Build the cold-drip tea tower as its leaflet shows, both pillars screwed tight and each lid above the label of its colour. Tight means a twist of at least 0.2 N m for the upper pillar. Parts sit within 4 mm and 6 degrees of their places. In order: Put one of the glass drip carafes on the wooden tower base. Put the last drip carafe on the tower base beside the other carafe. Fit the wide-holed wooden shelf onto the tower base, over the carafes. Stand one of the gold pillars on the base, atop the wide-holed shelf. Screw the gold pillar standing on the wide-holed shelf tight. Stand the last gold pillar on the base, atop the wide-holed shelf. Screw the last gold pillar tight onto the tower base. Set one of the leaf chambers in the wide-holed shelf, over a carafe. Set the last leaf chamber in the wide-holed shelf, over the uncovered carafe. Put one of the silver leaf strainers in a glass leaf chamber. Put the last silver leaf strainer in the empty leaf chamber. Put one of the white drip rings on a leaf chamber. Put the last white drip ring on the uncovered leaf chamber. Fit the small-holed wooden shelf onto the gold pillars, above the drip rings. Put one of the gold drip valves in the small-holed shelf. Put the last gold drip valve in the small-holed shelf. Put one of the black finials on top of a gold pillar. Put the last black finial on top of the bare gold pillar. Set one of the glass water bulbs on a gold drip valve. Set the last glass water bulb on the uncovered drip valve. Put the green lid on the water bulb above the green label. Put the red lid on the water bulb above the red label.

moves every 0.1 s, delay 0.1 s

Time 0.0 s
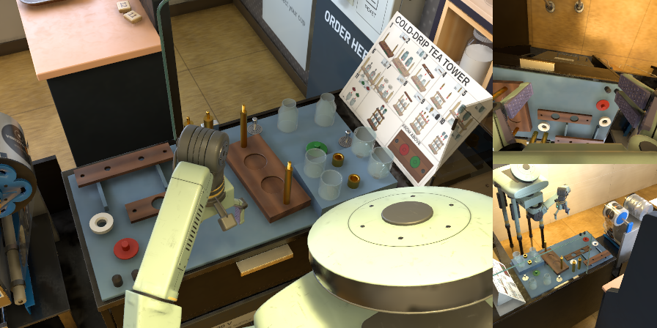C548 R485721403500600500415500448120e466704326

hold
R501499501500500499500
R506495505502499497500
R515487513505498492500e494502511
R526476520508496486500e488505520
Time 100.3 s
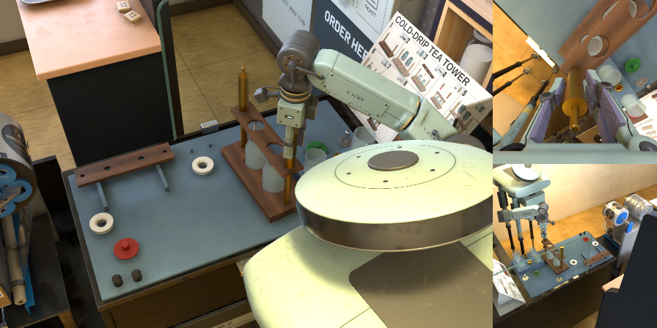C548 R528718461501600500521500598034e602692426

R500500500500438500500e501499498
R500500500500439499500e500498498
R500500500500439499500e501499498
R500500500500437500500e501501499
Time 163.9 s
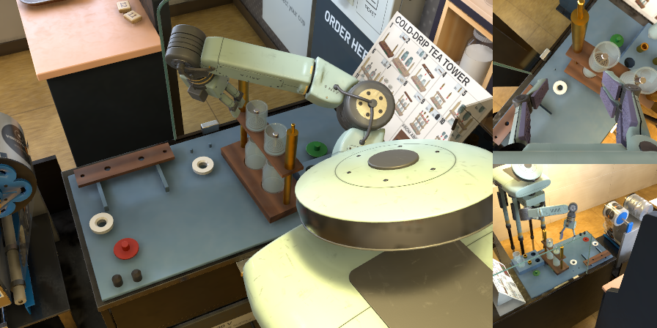C548 R487712490526588540584500446082e560677446

R483544507507533494500
R483545506506533493500
R483545506505534492500e442513508
R484546506504533492500e440510501
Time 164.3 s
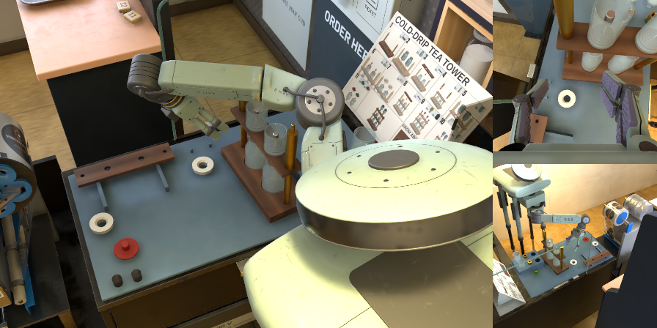C548 R480731493552581529550499413082e539681452

R485545506504533492500e439513497
R486547505503529493500e444521498
R488548504502523494500e454528501
R492542503500514496500e471528503
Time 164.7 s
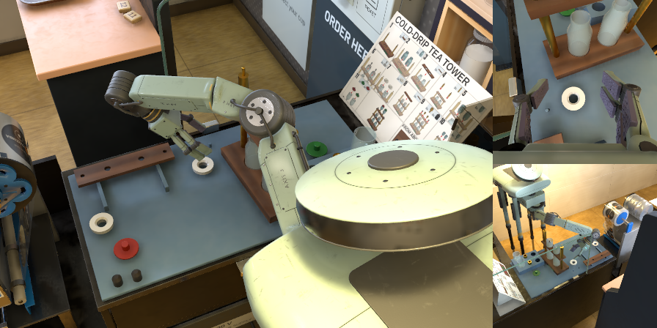C548 R474750495569572505507500400082e514688453

R496531501500507499500
R499518500
R500507500
hold
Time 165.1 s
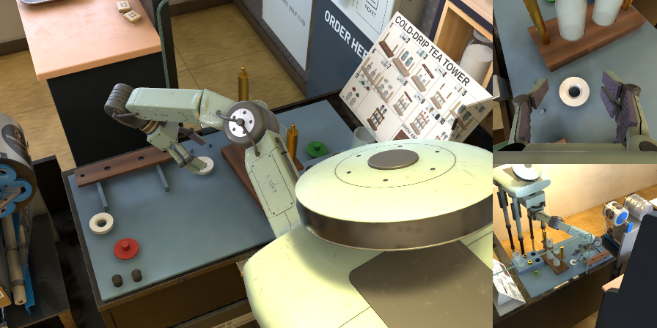C548 R472761496571571498497500400082e506697454

hold
hold
R500503500
R501507500
R501512500500499499500
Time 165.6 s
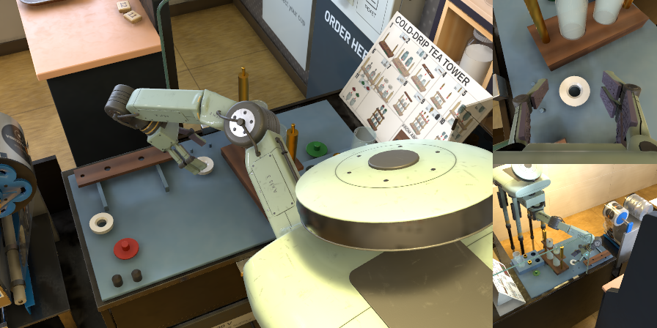C548 R472762496570571498497500400082e506697454

R500513501
R500513500
R500511500
R500506500
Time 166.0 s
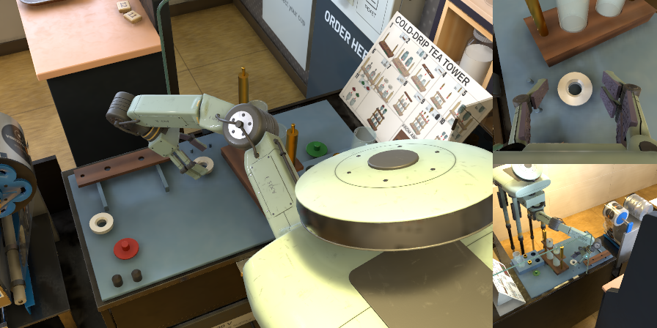C548 R473768496571570499498500400082e505700455

hold
R500500500
hold
R500500500500500500467
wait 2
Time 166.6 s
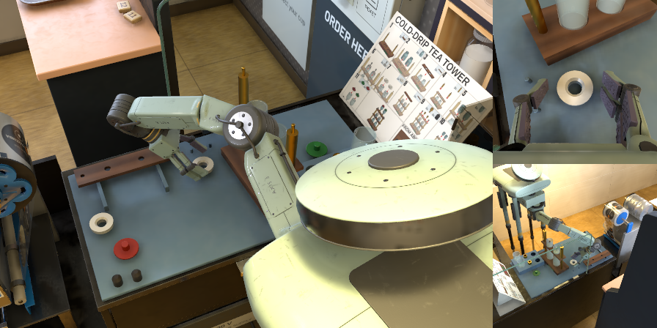C548 R473768496571570499498500400081e505700455

hold
hold
hold
hold
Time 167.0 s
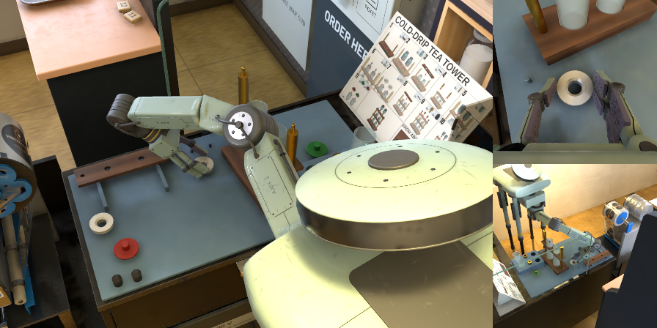C548 R473768496571570499498500400057e505700455

hold
R500499500500500500492
R500493500
R500484500500498500500
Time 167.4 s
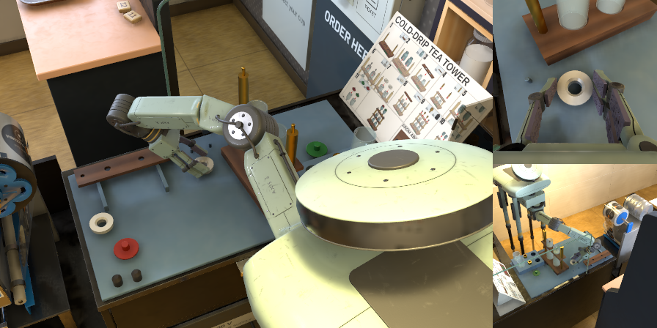C548 R473768496571570499498500400056e505700455

R500471500500491500500
R501462500500483500500
R503456499500475500500
R505455498499470500500e533463491
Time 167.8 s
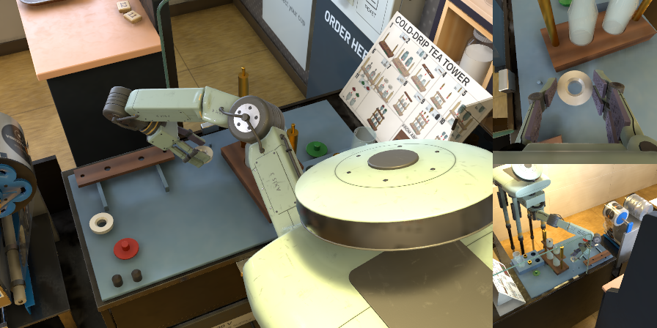C548 R473756496570571511515500401056e508692453

R509456494499468500500e547477500
R512457491500468500500e557488505
R516458488500467500500e562492503
R520462485500468499500e562494499
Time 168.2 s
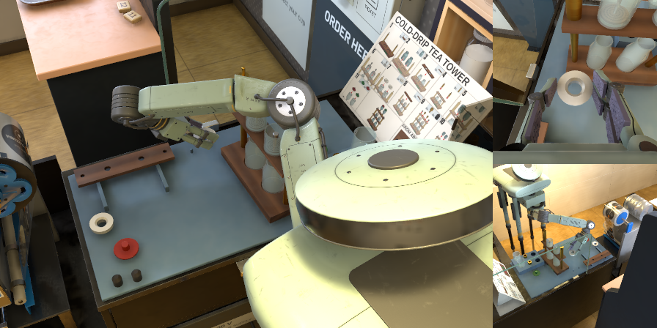C548 R477738493557571541558501419056e526681451

R524466482500467499500e566494493
R526470479500467499500e568503493
R528472476500471499500e566511493
R531472475499476500500e562511488
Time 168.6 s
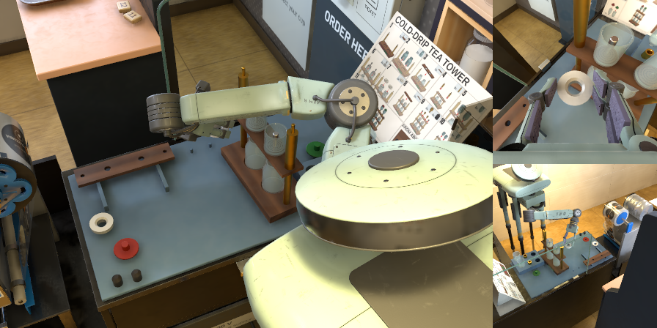C548 R486723485531570564589501455056e553679449

R534471477499486500500e551505483
R536470481
R533473493
R528477508
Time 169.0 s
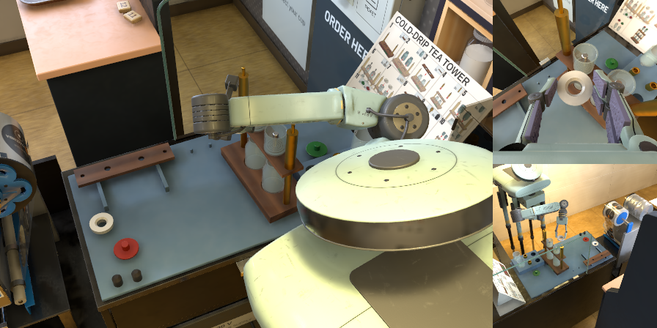C548 R500711476519570569596501472056e576682442

R520485526
R514492538
R508502540
R505510535
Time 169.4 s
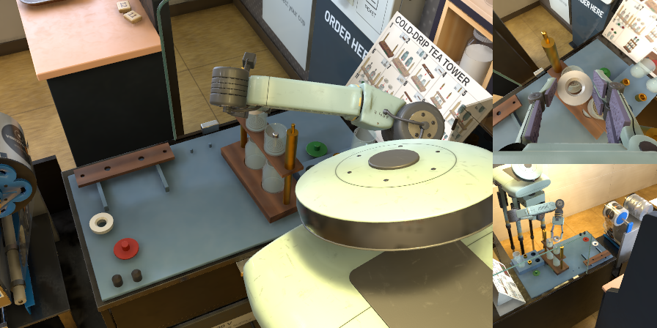C548 R508705487520571567596500471056e583683439

R503516521
R501517509
R499511501
hold
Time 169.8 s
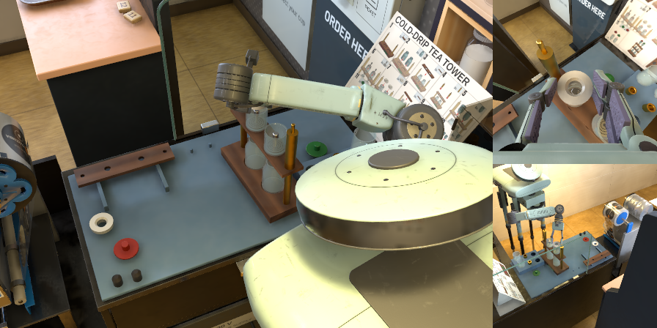C548 R509711494520571568596500471056e584687440

hold
R500500500
hold
R500502500
R500505500
R500506500
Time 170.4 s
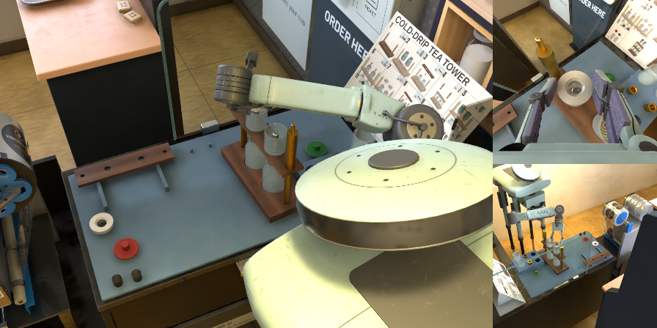C548 R509712494520571568596500471056e584687441

R500505500
R500505500
R500505500
R500505500
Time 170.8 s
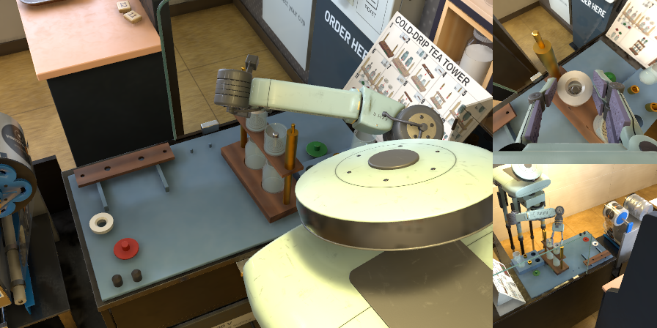C548 R509714494520571568596500471056e584688441

R500504500
R500503500
hold
hold
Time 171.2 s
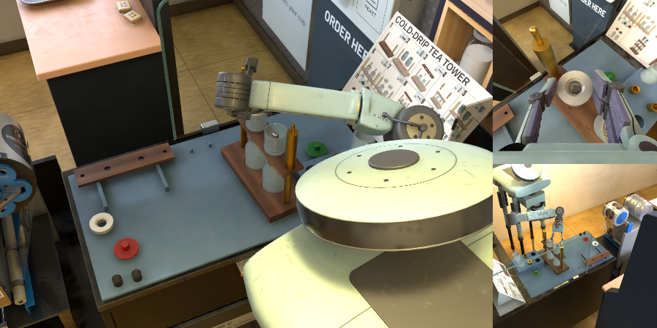C548 R509715494520571568596500471056e584689441

R500500500
hold
R500500500500500500500
hold
R500500500500500500526
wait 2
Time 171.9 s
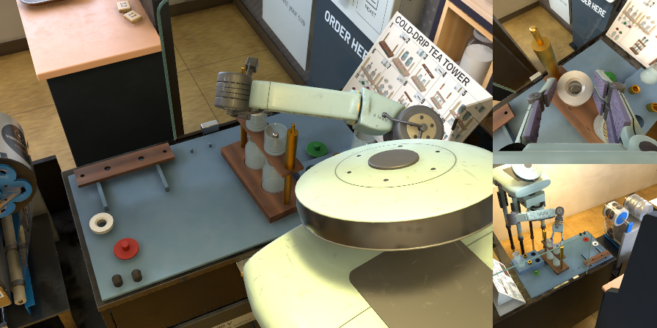C548 R509715494520571568596500471060e584689441

hold
hold
hold
R500498500
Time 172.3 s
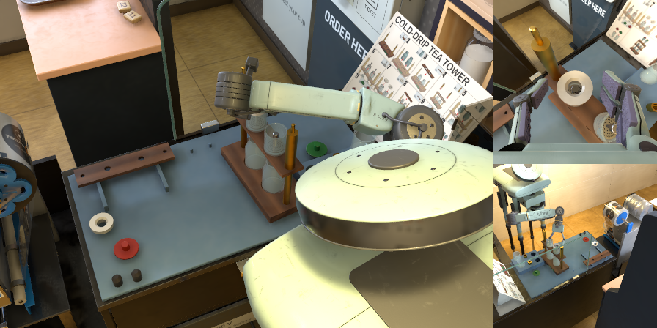C548 R509715494520571568596500471082e585689441

R500491500
R498485499
R492482497499500500500
R482482493498500500500
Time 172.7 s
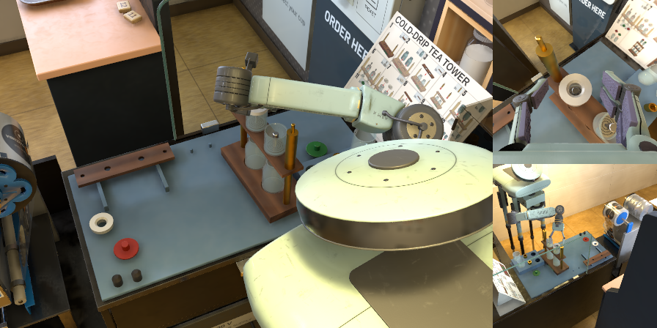C548 R508711494520571568596500471082e584687441

R467485488497501500500
R455489483495502501500
R449493479493503502500
R447497478491504503500
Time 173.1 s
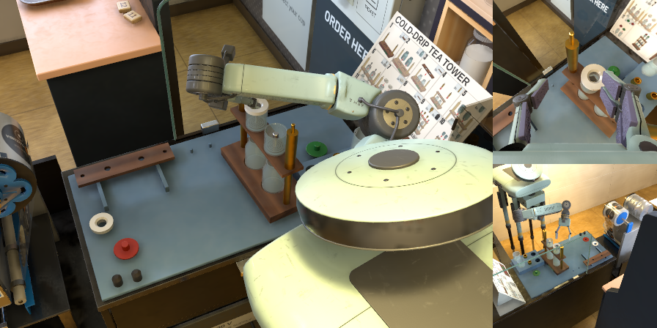C548 R494705489521575563595500469082e572681444

R448502477490504504500
R448507476490504504500e449499511
R449512474490504504500e451504511
R450516474490504504500
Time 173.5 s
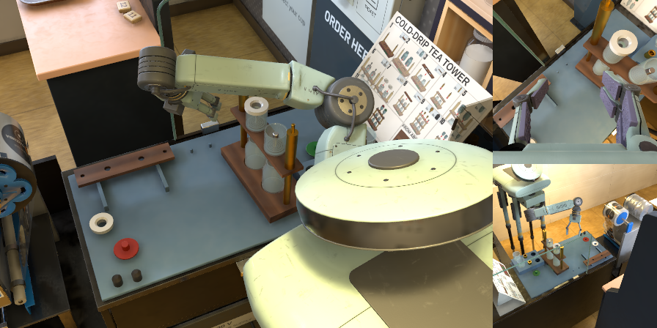C548 R472707479520584551593500463082e550677448

R452519474490504505500
R453521474490504505500
R453521474490504505500
R452521474491504505500
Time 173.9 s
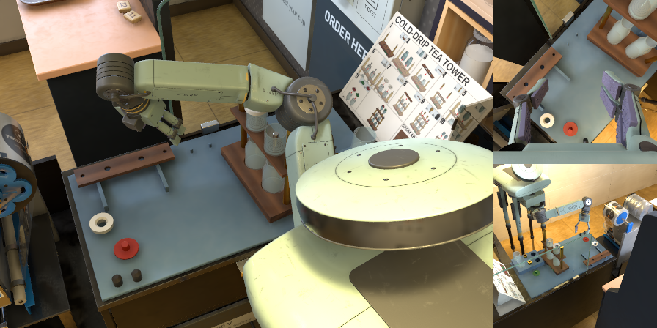C548 R452714468518591537591499458082e531680451

R452521474491504506500
R453522474491504506500e460519500
R454524475490504506500
R455529476491504505500
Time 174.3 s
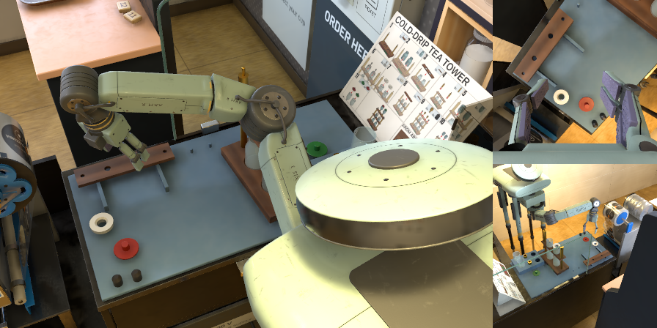C548 R432723458513596524588500452082e513686451

R461535479492503505500
R467542481494502505500
R476548487496502503500
R484552492498501502500
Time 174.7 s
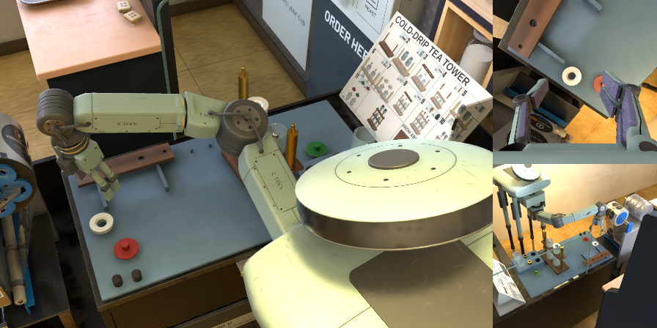C548 R417738449508599513585500448082e500695451

R492554496
R497549499
R500535501
R500522500
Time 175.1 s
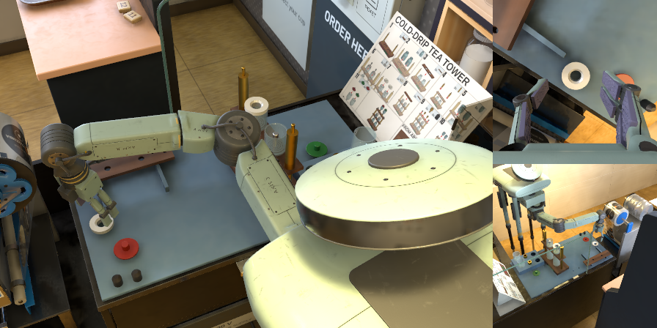C548 R413759448508599512585500447082e498705453

R501510500
hold
hold
hold
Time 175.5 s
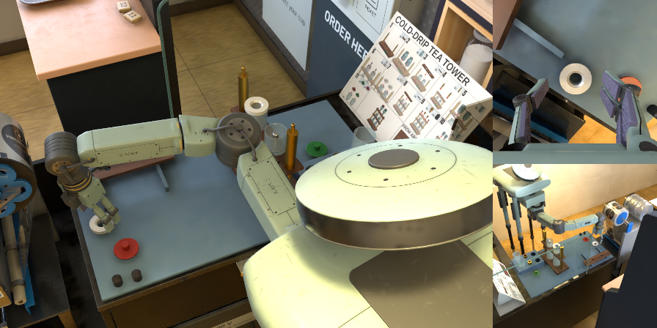C548 R414763448507599512585500447082e498708454

R500503501
R501507501
R502512501
R501514501500499500500
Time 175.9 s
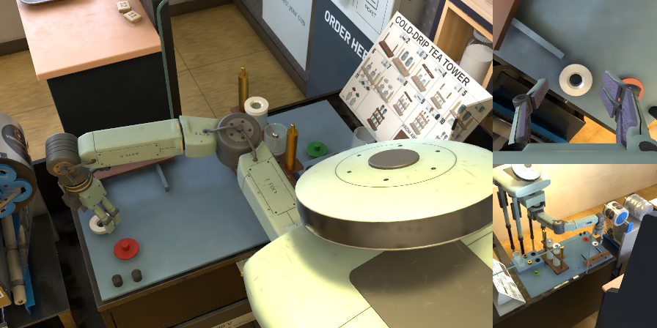C548 R414765448507599512585500448082e498708455

R501513501
R500511501
R500507500
hold
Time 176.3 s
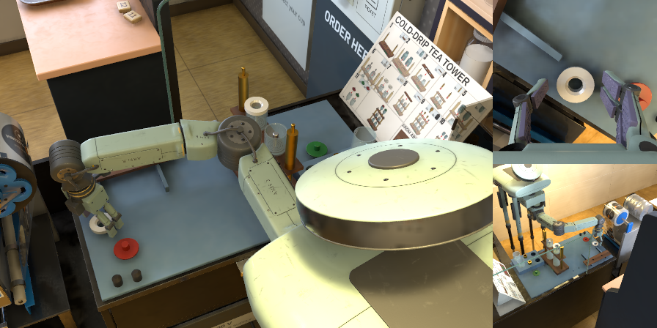C548 R414770449507599512586500448082e499711456

hold
hold
R500500501500500500467
hold
R500500500
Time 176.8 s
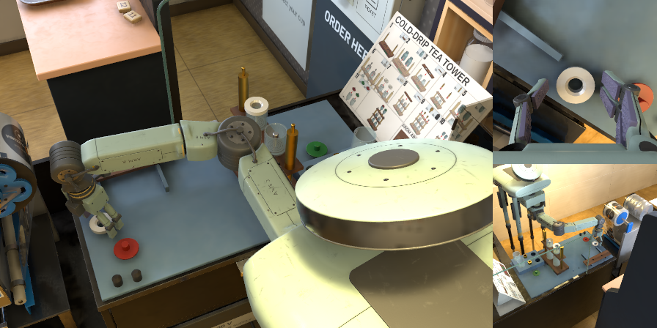C548 R414770449507599512586500448079e499711456

hold
hold
hold
hold
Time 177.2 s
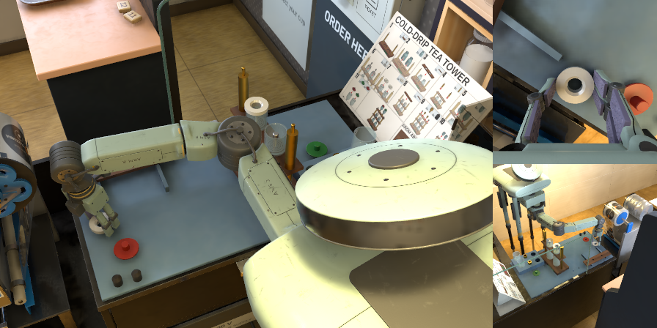C548 R414770448507599512586500448057e499711456

hold
R500495500
R500487500500500500490
R500474500
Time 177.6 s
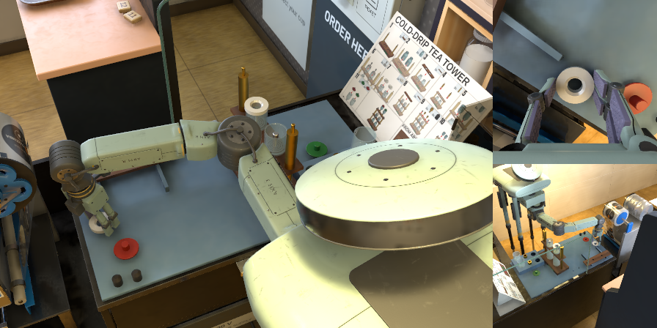C548 R414769448507599512586500448057e499711456

R500459500e499484495
R500448500
R500443500
R500443500
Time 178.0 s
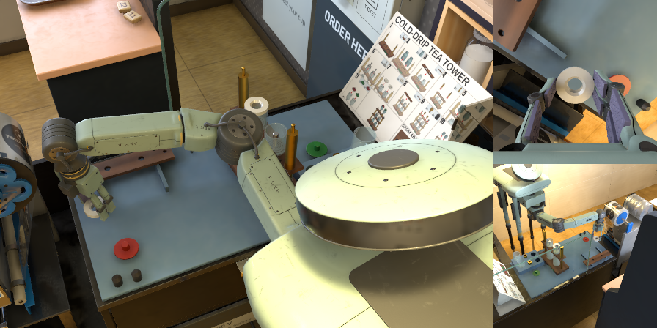C548 R414751449507599512586500448056e499704454

R500443500
R502442500
R506444500500499500500
R514446500500497500500
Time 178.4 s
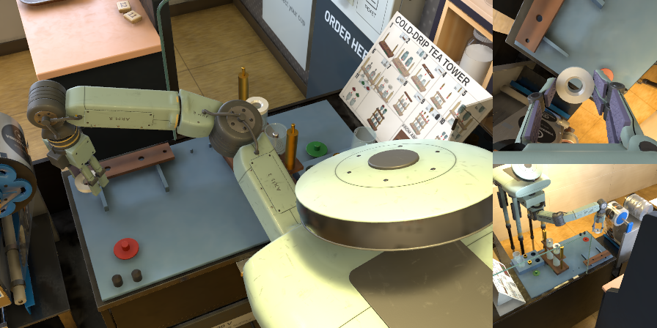C548 R415728449507599512586500448056e497693448

R523453501501496500500
R534461503500494500500
R544470503500493499500
R551480503500492499500
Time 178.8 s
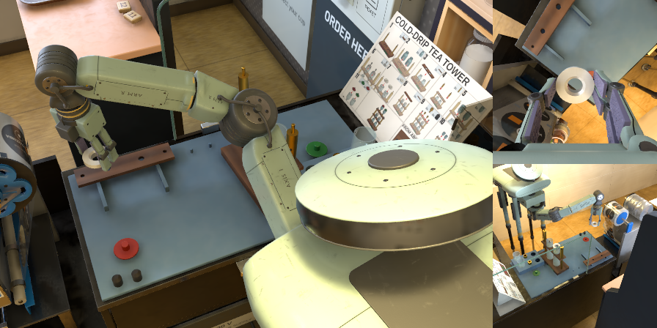C548 R426709449505599512589501455056e504683446

R554487503500492499500
R556492504499493499500
R558494505499493499500
R559496507499492499500e557500505
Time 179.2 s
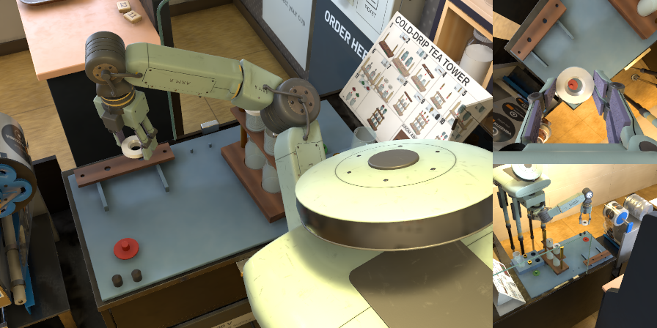C548 R448704450504599514594501465056e524680451

R558497510499492499500e558501501
R556499513499492499500e556503498
R556501516499492499500e555506496
R555503519499492499500e554509493
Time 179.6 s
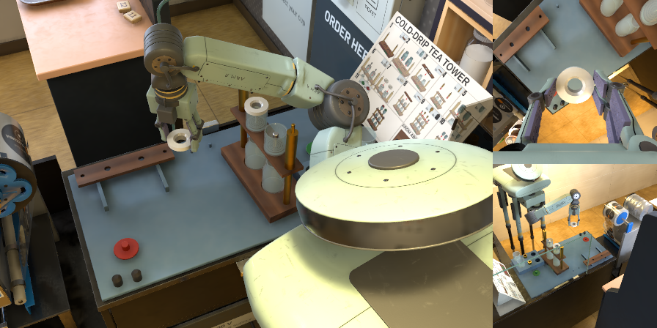C548 R471703454502599514597501476056e548681451

R554504522499492499500e552511491
R553506524499492499500e550513489
R552506525500492499500e546513487
R551507525500493499500e543513485
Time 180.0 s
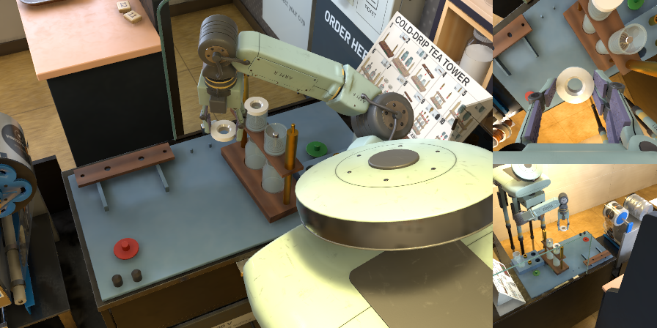C548 R494704463501599513599501487056e570685448

R552507526500494499500e542512482
R549509524500495500500e540505475
R543512521500496500500e536497470
R531514515e526496475
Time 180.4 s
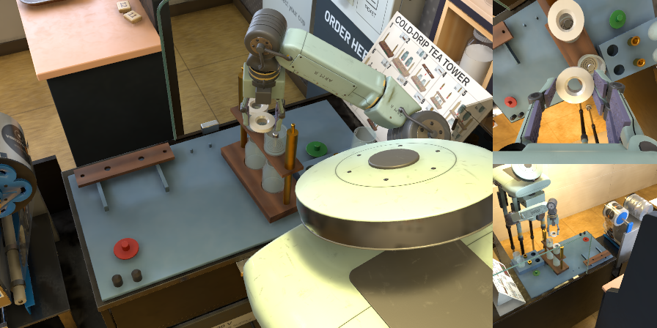C548 R514708472500599513600501496056e587690440

R515515508e515501487
R504512503
R500507501
R500501500
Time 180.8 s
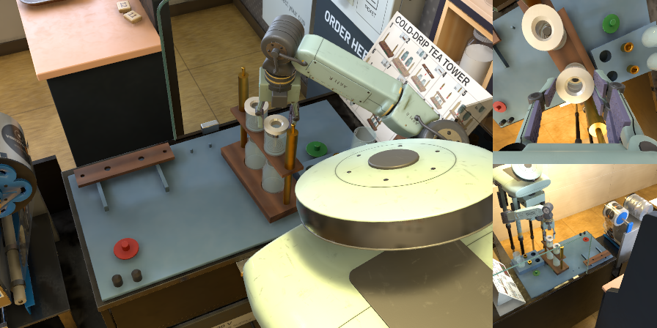C548 R520713475500599513600500497056e595690433

hold
hold
R500501500
R500503500
R500505501
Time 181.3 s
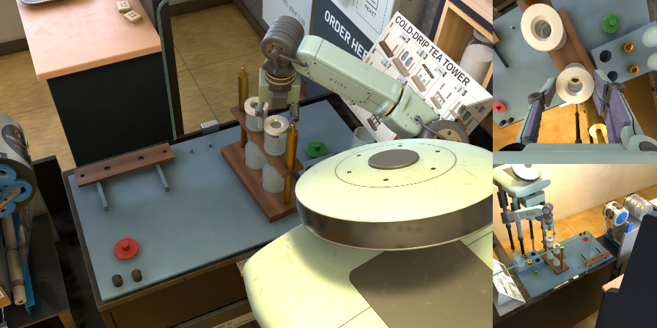C548 R520714475500599513600500497056e595690433

R500505501
R500505500
R500505499
R500505500
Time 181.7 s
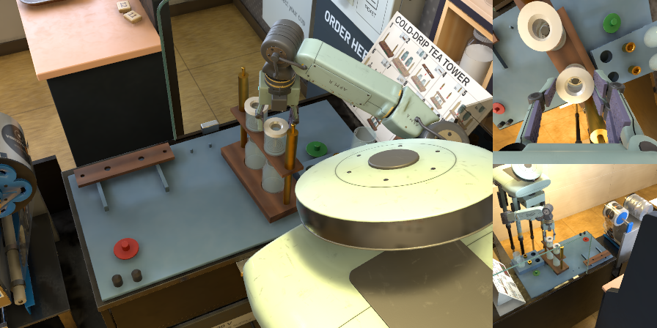C548 R520716476500599513600500497056e595691433

R500504500
R500503500
R500502500
hold
hold
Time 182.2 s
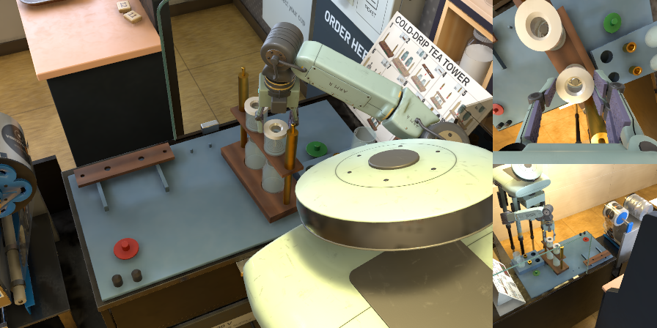C548 R520717476500599513600500497056e596692433

R500500500
hold
hold
hold
R500500500500500500525
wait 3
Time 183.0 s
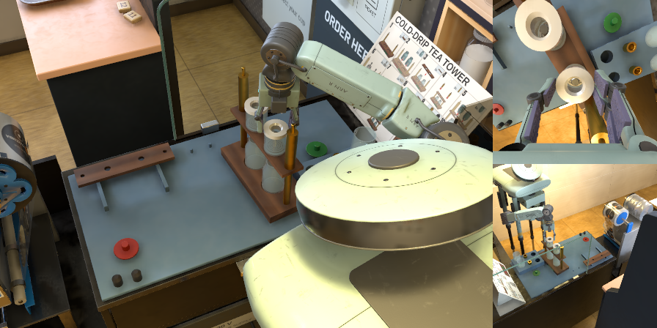C548 R520717476500599513600500497062e596692433

hold
hold
R500498500
R500492500
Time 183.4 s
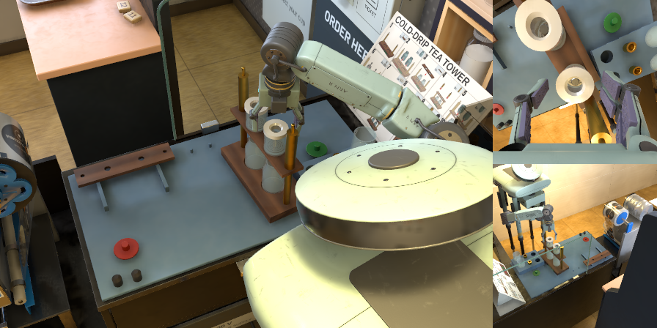C548 R520717476500599513600500497082e596692433

R498486500
R494481499e490491504
R484481500500502500500e482491511
R468485500501506500500e472486515
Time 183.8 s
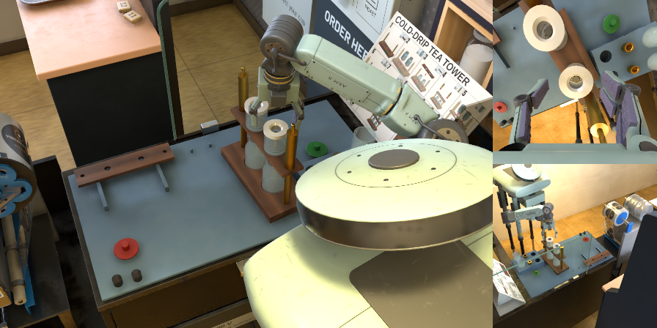C548 R519712475500599513600500497082e594689434

R454490500502510499500e463480515
R448494499502514499500e457481517
R446497499503517500500e453481515
R445498500503518500500e452480511
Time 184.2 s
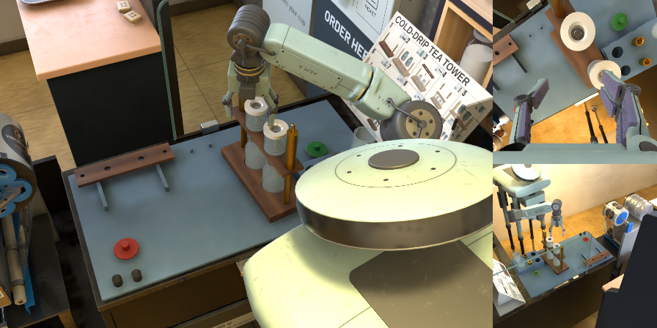C548 R503707476503599514599499484082e579682441

R444498500503519499500e447483511
R444498499503519499500e443492514
R445500500504519499500e441500515
R445502501504519499500e439503513
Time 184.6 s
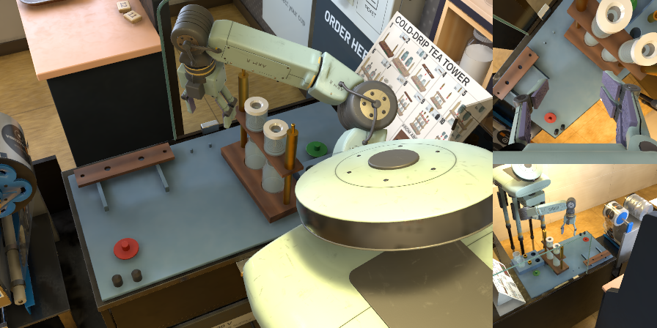C548 R480706476509598516591499458082e557676446

R446506503503519499500e440503508
R447512506503519499500e440505503
R450519509503519499500
R454527512503519498500
